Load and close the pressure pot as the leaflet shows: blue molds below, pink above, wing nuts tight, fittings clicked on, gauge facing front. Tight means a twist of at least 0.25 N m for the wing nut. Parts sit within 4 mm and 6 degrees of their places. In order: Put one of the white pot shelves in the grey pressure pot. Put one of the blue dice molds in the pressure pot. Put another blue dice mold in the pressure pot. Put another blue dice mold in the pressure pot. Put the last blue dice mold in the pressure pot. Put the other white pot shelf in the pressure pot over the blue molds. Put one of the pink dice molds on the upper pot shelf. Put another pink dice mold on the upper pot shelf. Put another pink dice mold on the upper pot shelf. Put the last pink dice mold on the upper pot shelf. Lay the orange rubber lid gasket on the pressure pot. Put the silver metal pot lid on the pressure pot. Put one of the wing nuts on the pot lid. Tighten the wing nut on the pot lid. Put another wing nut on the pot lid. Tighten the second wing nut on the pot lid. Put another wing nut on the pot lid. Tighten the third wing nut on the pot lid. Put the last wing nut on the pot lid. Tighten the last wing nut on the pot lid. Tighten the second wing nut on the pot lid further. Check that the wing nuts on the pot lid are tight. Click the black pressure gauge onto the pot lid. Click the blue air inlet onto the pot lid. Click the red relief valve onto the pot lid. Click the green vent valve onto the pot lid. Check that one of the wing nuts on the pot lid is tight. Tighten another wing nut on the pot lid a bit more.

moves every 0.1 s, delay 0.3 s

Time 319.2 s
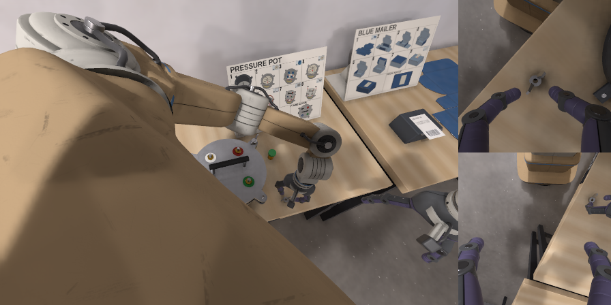C560 R595616270500600500443500582126t500426646i500574647e604534220 L557672305500600500412500548036t500527646i500474646e511583325 E555560

L498510499
L498511500
L498512500
L498512499
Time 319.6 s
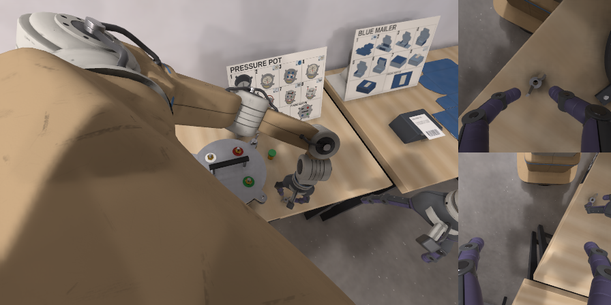C560 R595616270500600500443500582126t500426646i500574647e604535220 L557673305500600500412500548036t500527646i500474646e510584324 E555560

L499508498
L500504499
L499503500
L499502499
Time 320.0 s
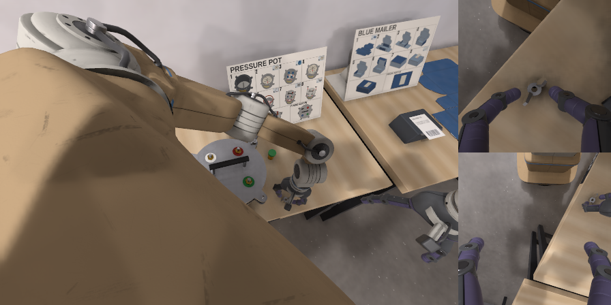C560 R595616270500600500443500582126t500426646i500574647e604534220 L556680305500600500412500548036t500527646i500474646e511585321 E555560

L499501499
hold
hold
Lt500495500i500504500
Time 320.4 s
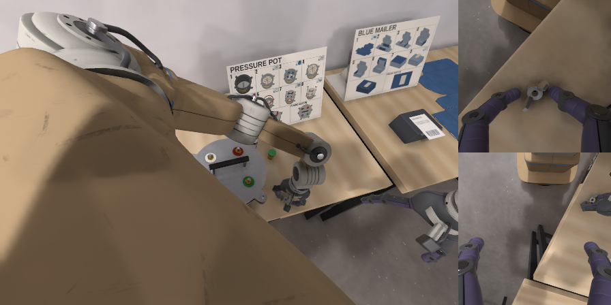C560 R595616270500600500443500582126t500426646i500574647e604535220 L557682305500600500412500548036t500527646i500474646e511585320 E555560

hold
Lt500495500i500504500
Lt500495500i500504500
Lt500495500i500504500
Lt500494500i500504500
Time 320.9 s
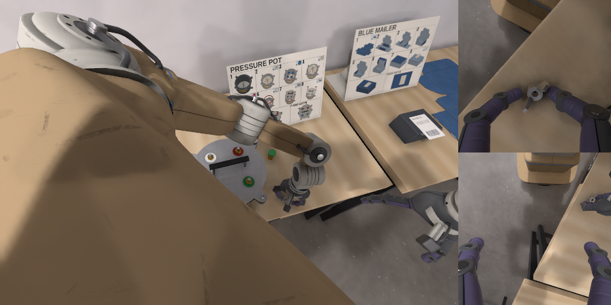C560 R595616270500600500443500582126t500426646i500574647e604535220 L557682305500600500412500548029t500523646i500477646e511585320 E555560

Lt500494500i500504500
Lt500494500i500504500
L499499499t500497499i500504500
Lt500496498i500505498
Lt500491496i500512495
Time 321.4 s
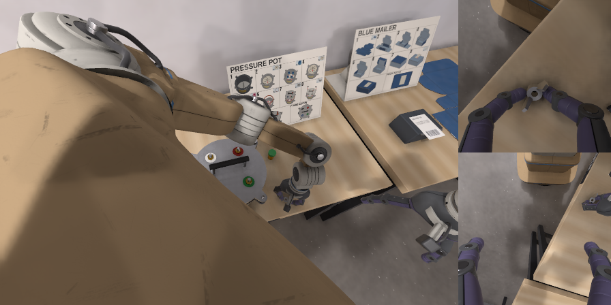C560 R595616270500600500443500582126t500426646i500574647e604535220 L557682305500600501412500548018t500517647i500482646e511585320 E555560

Lt500486494i500518492
Li500518492
hold
hold
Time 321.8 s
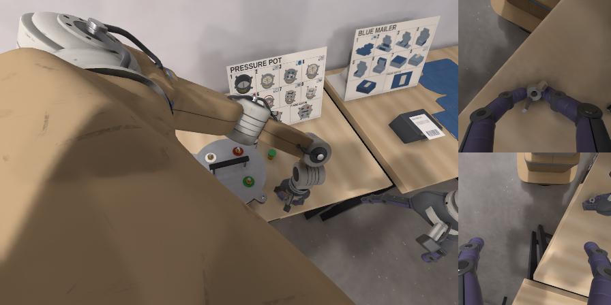C560 R595616270500600500443500582126t500426646i500574647e604535220 L557682305500600500412500548016t500516646i500484646e511585320 E555560

L499494499i500518493
L498488499
L498482500500498500500
L497476500500497500500
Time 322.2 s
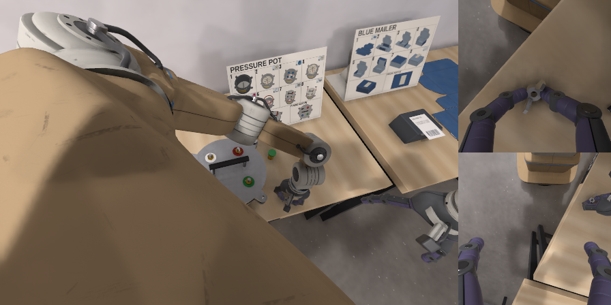C560 R595616270500600500443500582126t500426646i500574647e604534220 L557682305500600500412500548014t500514645i500484646e511585320 E555560

L496468499500496500500
L496462498500495500500e503489512
L497460498500494501500e509481514
L497459498500494501500e516468518
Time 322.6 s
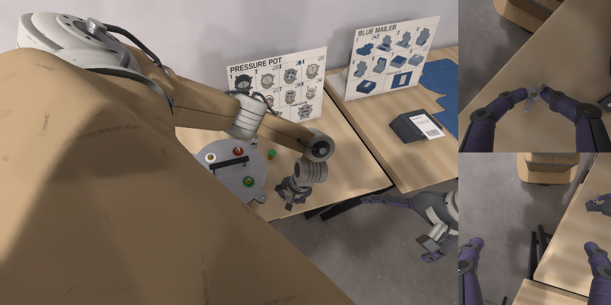C560 R595616270500600500443500582126t500426646i500574647e604535220 L556673305501600500411500545014t500514645i500484646e509584325 E555560

L496457498500494501500e518457521
L494455498500494501500e518452520
L487459496500493502500e512456517
L479464492499494502500e507462514
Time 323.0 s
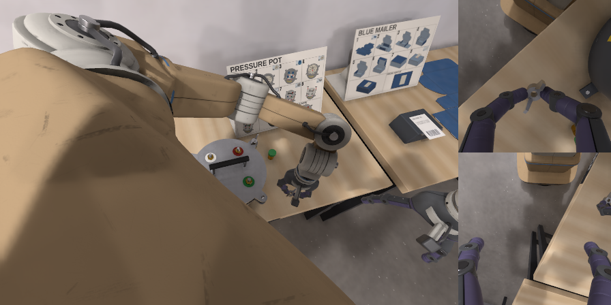C560 R595616270500600500443500582126t500426646i500574647e604534220 L555659305502600501408501538013t500514645i500484646e511577331 E555560

L472469490499494501500e503468513
L467474489500494501500e500474511
L465483488500495502500e500479507
L464491487499496502500e501482504
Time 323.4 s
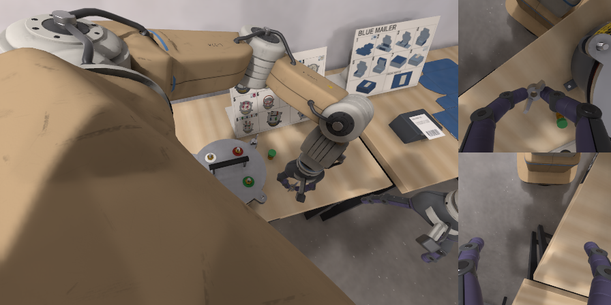C560 R595616270500600500443500582126t500426646i500574647e604535220 L549640302502600501404501529013t500514645i500485646e516556341 E555560

L468498488499497502500e502487502
L474500490500497501500e503490500
L484504493e503494498
L492507497e501498499
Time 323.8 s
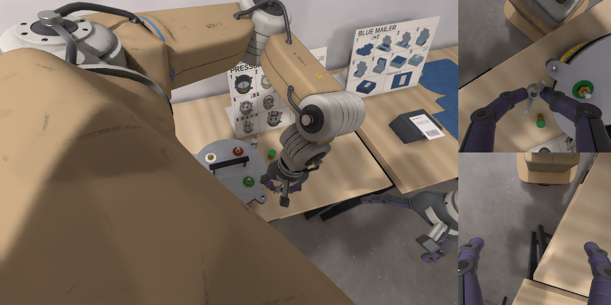C560 R595616270500600500443500582126t500426646i500574647e604534220 L535634298501600501402501522013t500514645i500485646e516548343 E555560

L497506499e500501500
hold
hold
L499498499
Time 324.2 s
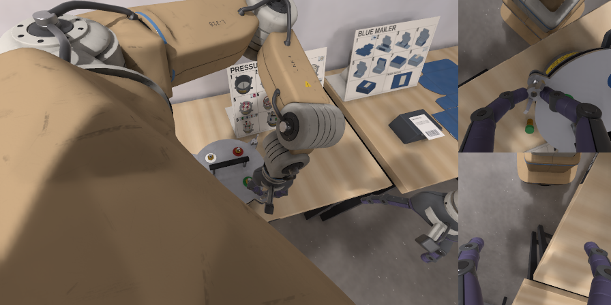C560 R595617270500600500443500582126t500426646i500574647e604535220 L529637296500600501402500520013t500514645i500485646e518548342 E555560

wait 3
L499499499
hold
hold
L498500500
L498502501e500497501
L499503501e501494501
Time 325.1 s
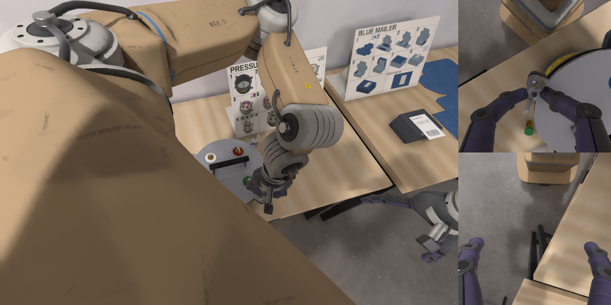C560 R595616270500600500443500582126t500426646i500574647e604534220 L529637296500600501402500520013t500514645i500485646e517547342 E555560

L499502501e500495500
Le499497501
hold
hold
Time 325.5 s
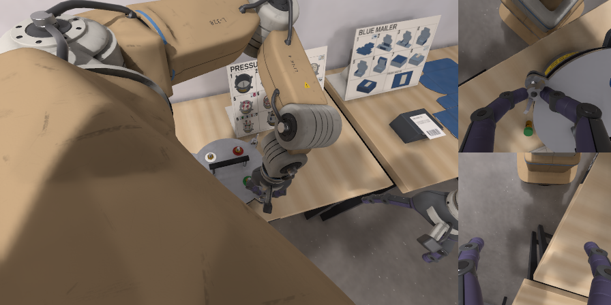C560 R595616270500600500443500582126t500426646i500574647e604534220 L529638297500600501402500520013t500514645i500485646e518545342 E555560

hold
L500500499
L501502498
L500503498
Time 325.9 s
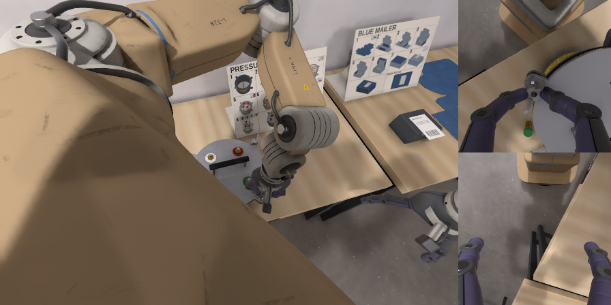C560 R595617270500600500443500582126t500426646i500574647e604535220 L529639297500600501402500520013t500514645i500485646e518546342 E555560

L499503499
L499502499
L499502499
hold
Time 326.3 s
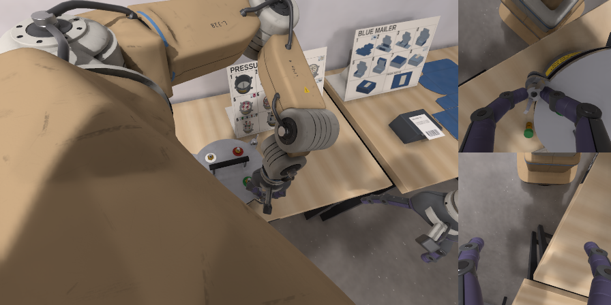C560 R595617270500600500443500582126t500426646i500574647e604535220 L529641297500600501402500520013t500514645i500485646e518547342 E555560

hold
hold
L499499499500503500500
L499499499500507500500
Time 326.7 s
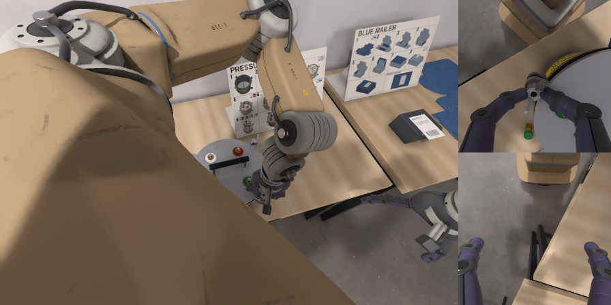C560 R595617270500600500443500582126t500426646i500574647e604535220 L529642297500600501402500520013t500514645i500485646e518548342 E555560

L499500500500511500500
L499500500500514500500
L499501499500515500500
L499501499500515500500
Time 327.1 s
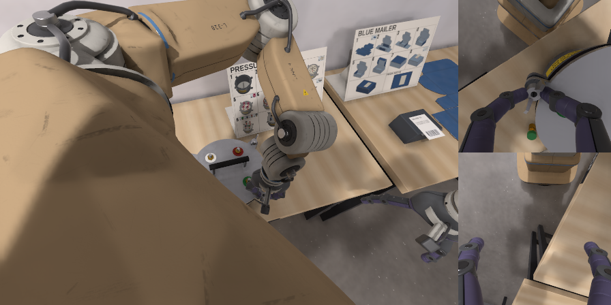C560 R595617270500600500443500582126t500426646i500574647e604535220 L529642297500600501404500527013t500514645i500485646e518548342 E555560

L499500500500512500500
L499500500500511500500
L499500500501519500500
L499499500501529500500e503494499
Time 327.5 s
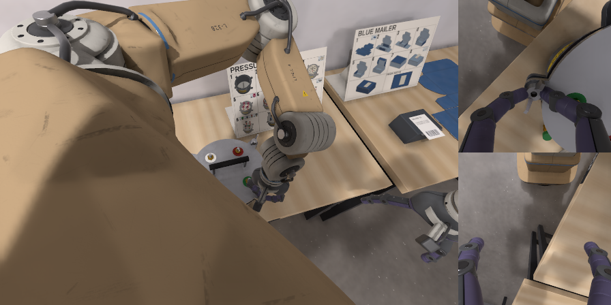C560 R595617270500600500443500582126t500426646i500574647e604535220 L529643297500600500412500548013t500514645i500485646e518548342 E555560

L500498500500534500500t500489496i500519492e503493499
R499498499 L500499500500535500500e502494500
L500498501500535500500e501494500
L500498501500535500500e501495499
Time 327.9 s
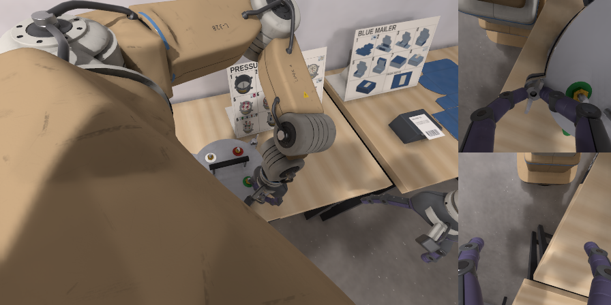C560 R595616270500600500443500582126t500426646i500574647e604534221 L529643297500600500437500578013t500514645i500485646e519546341 E555560

L500499500500534500500e501496499
L500499500500533500500e501495499
L499499500501520499500
L499499501501508499500
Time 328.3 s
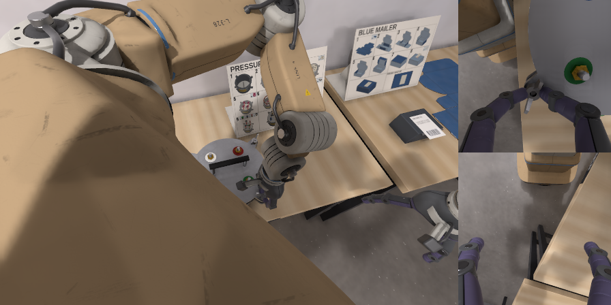C560 R596616270500600500443500582126t500426646i500574647e604534221 L529642297500600500484500599013t500514646i500484646e519544341 E555560

hold
hold
Lt500492497i500514494
Lt500497499i500505498
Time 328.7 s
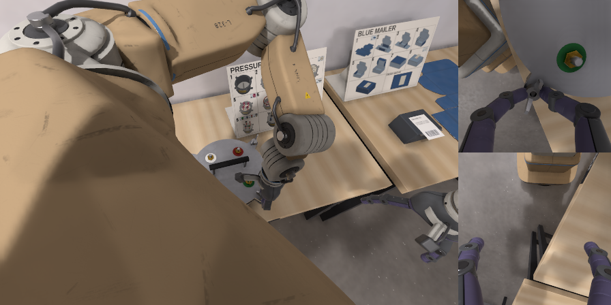C560 R595617270500600500443500582126t500426646i500574647e604535221 L529643297501600500503500600013t500513646i500484646e520544340 E555560

Lt500501500i500499500
L499499500t500504500i500498500
Lt500506500i500496500
Lt500518500i500484500
Lt500528500i500469499
Lt500524500i500476500
Li500486500
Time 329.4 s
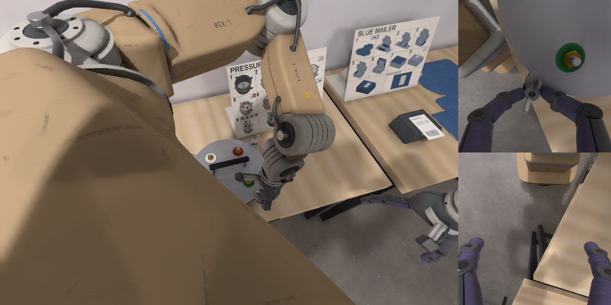C560 R595617270500600500443500582126t500426646i500574647e604535220 L529643297501600500502500600020t500517646i500480646e520544340 E555560

Lt500505500i500497500
Lt500502500
L499498499
L499497499
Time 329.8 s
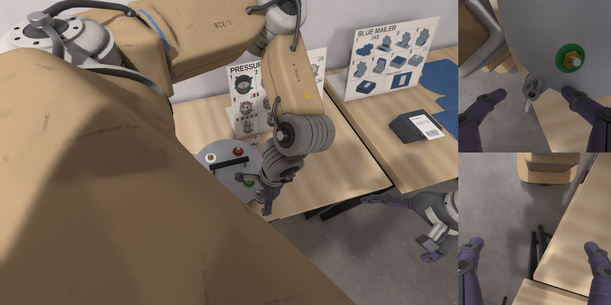C560 R595617270500600500443500582126t500426646i500574647e604535220 L529643297501600500502500600074t500545646i500454647e520544340 E555560

L500496499
L499495499
L499494499
L499495498
L499496495
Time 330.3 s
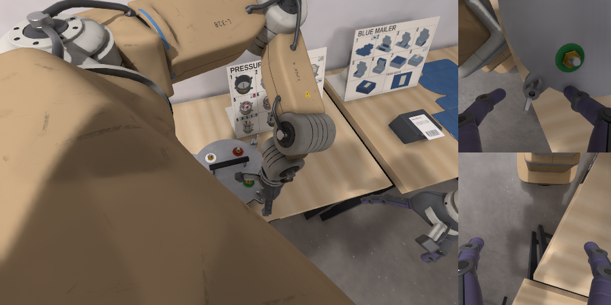C560 R595617270500600500443500582126t500426646i500574647e604535220 L529643297501600500502500600075t500546646i500454647e520543340 E555560

L499497490
L500498487
L502498486
L504499488
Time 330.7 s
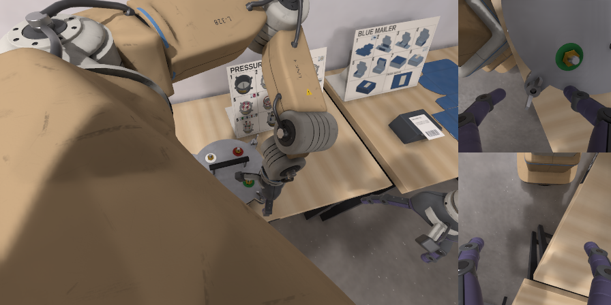C560 R595617270500600500443500582126t500426646i500574647e604535220 L529641296501600500502500600075t500546646i500454647e520543339 E555560

L506499490
L507499491
L508499491
L506499489
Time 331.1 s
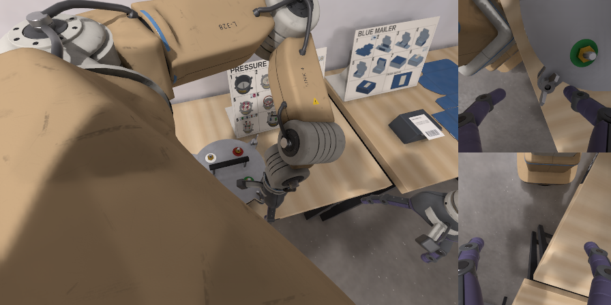C560 R595617270500600500443500582126t500426646i500574647e604535221 L531641291501600500502499600075t500546646i500454647e524544334 E555560

L504499487
L501499487
L499499487
L495499488
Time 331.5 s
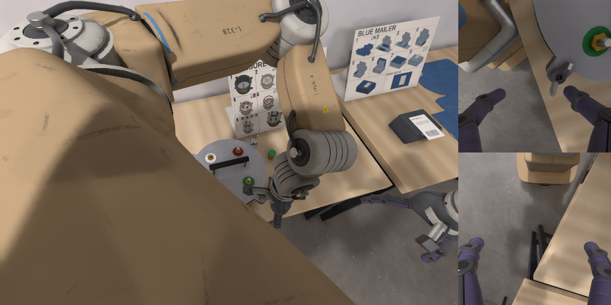C560 R595617270500600500443500582126t500426646i500574647e604535220 L534641287501600501502499600075t500546646i500454647e526544331 E555560

L491499488
L488499490t500497500
L486499492t500496500
L485499497
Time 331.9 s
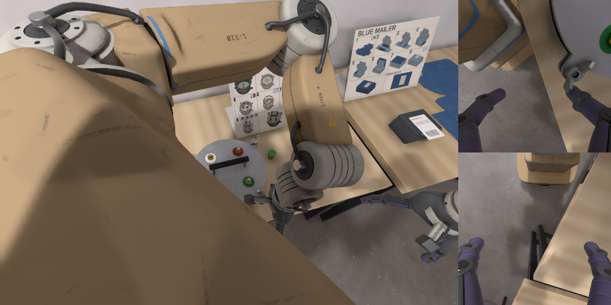C560 R595617270500600500443500582126t500426646i500574647e604535220 L533641282501600501502499600078t500549646i500454647e529545326 E555560

L485500501t500496500
L486500505
L487499508
L490499510t500501501e495496512
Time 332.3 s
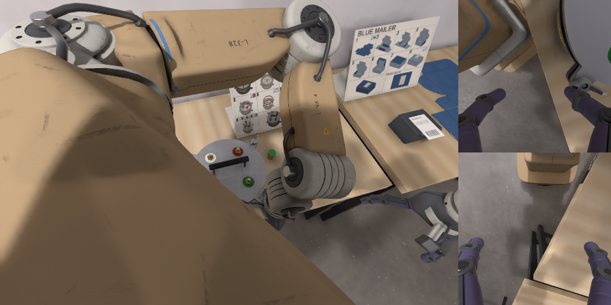C560 R595617270500600500443500582126t500426646i500574647e604535221 L528641280501600500503500600074t500545646i500454647e529547325 E555560

L493499512t500503501
L496499513t500504500
L499499513t500505500
L503499513t500506500
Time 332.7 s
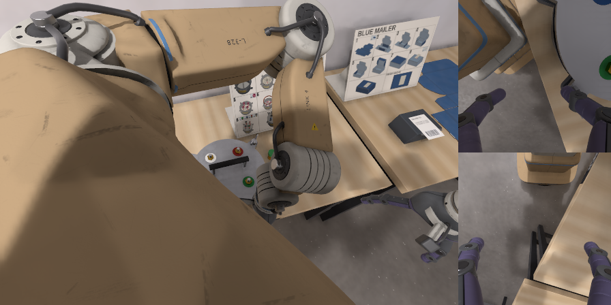C560 R595617270500600500443500582126t500426646i500574647e604535221 L524641283501600500503500600071t500541646i500454647e527546329 E555560

L507499512t500507500
R499499499 L510499509500500500500
L512498506t500505499
L513499502
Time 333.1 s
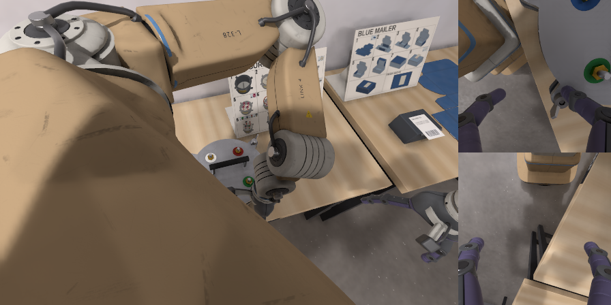C560 R596617270500600500443500582126t500426646i500574647e604535221 L524641288501600500502500600072t500543646i500454647e525545333 E555560

L512499498t500501500
L511499493t500498500
L509499491t500496500
L507499489t500495500
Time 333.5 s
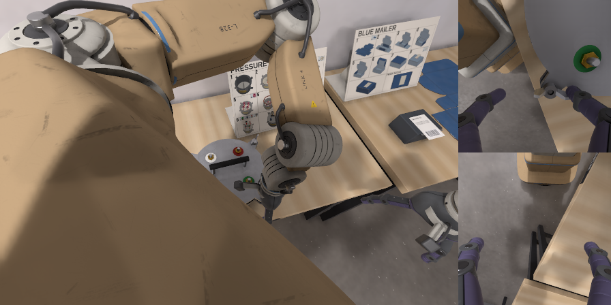C560 R596617270500600500443500582126t500426646i500574647e604535220 L530641291501600500502500600080t500551646i500454647e524544335 E555560

L505498488
L501498487
L498499487
L495499488
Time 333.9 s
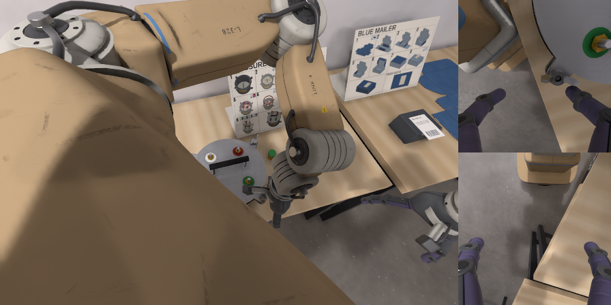C560 R595617270500600500443500582126t500426646i500574647e604535220 L534641287501600500502500600076t500547646i500454647e527544331 E555560

L492499489
L489499491
L488499494
L486499497
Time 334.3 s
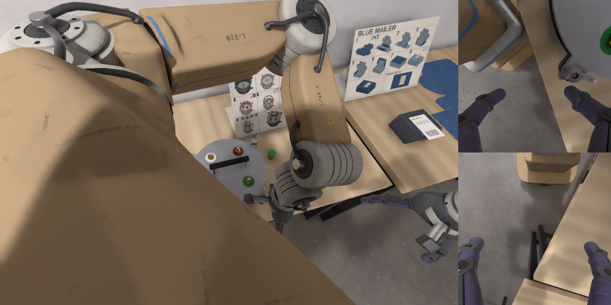C560 R595617270500600500443500582126t500426646i500574647e604535220 L533641282501600500502500600076t500547646i500454647e529545327 E555560

L485499500
L485499503
L486499507
L489499510
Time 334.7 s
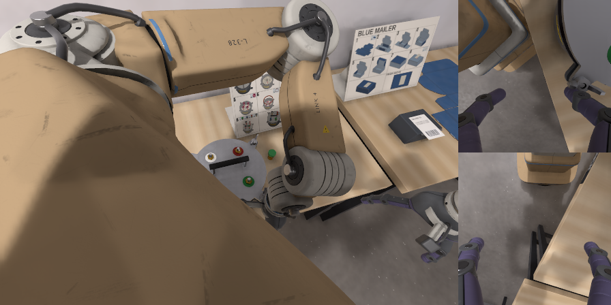C560 R595617270500600500443500582126t500426646i500574647e604535220 L528641280501600500503500600075t500546646i500454647e529547326 E555560

L492499512
L496500514e493495514
L499500514t500503501
L503499513t500504501
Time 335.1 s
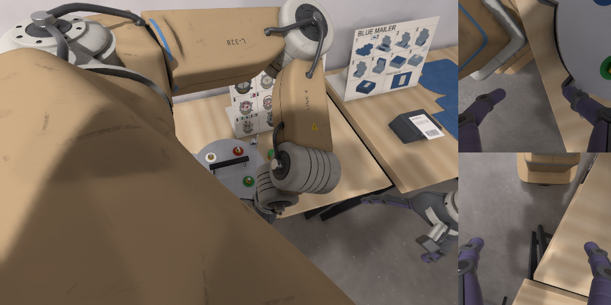C560 R595617270500600500443500582126t500426646i500574647e604535221 L524641283501600500503500600073t500544646i500454647e527547330 E555560

L506498512t500505501
L509498509t500505500
L512498506
L513499502t500504499
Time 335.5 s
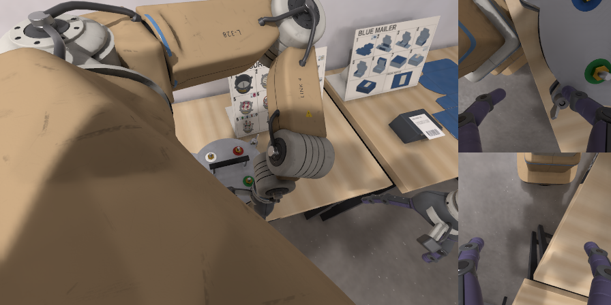C560 R596616270500600500443500582126t500426646i500574647e604534221 L524641288501600500502500600073t500544647i500454647e524545334 E555560

L514499499t500502499
L513499495
L511499491t500498500
L507499490t500496500
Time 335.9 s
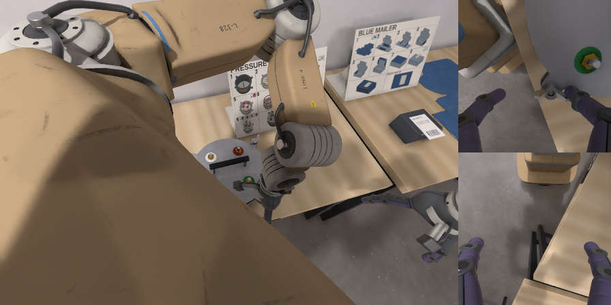C560 R596616270500600500443500582126t500426646i500574647e604534220 L530641291500600500502500600078t500549646i500454647e524544335 E555560

L504498491t500494500
Lt500493500
Lt500492500
Lt500491500
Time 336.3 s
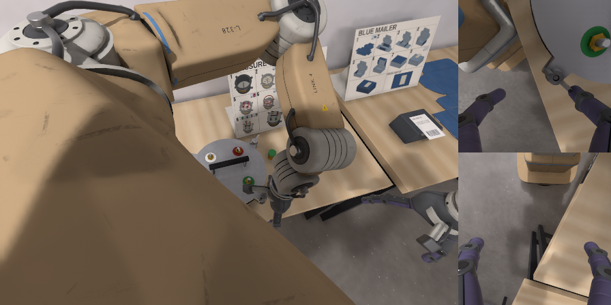C560 R595616270500600500443500582126t500426646i500574647e604534220 L534641288501600500502499600081t500552646i500454647e526544332 E555560

Lt500490501
Lt500490500
Lt500489500
L497499496
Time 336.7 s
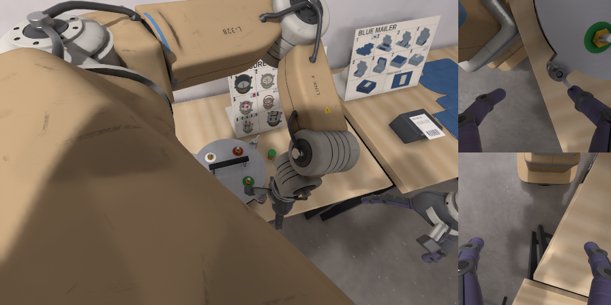C560 R595616270500600500443500582126t500426646i500574647e604534220 L534641288501600500503500600080t500551646i500454647e526544331 E555560

Lt500490500
Lt500490500
Lt500490500
hold
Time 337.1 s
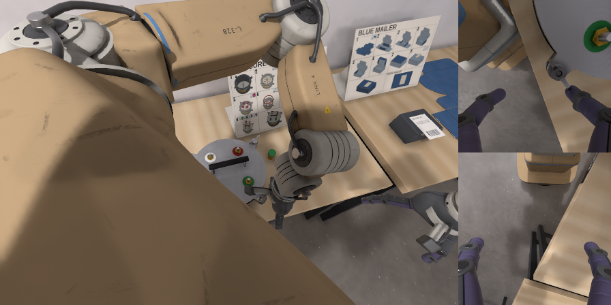C560 R595616270500600500443500582126t500426646i500574647e604534220 L534641288501600500503499600077t500548646i500454647e526544331 E555560

hold
Lt500490499
Lt500495499
hold
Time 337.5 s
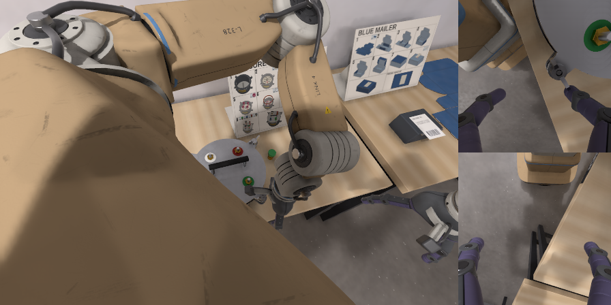C560 R595616269500600500443500582126t500426646i500574647e604534220 L534641287501600500503499600074t500545646i500454647e526544331 E555560

Lt500499500
Lt500501500
Lt500502500
Lt500503500
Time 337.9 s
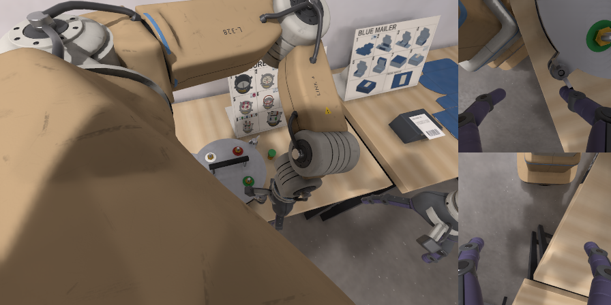C560 R595616270500600500443500582126t500426646i500574647e604534220 L534641287501600500503500600070t500540646i500454647e526544331 E555560

Lt500503500
Lt500504501
hold
Lt500503500
